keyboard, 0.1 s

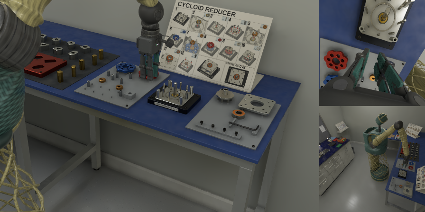R -8 640 1357, 1 100 0, -47 0 -88, 24. Base. Camera 722, 2 50 87, 100 -5 0

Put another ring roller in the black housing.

> a17 f6 w9
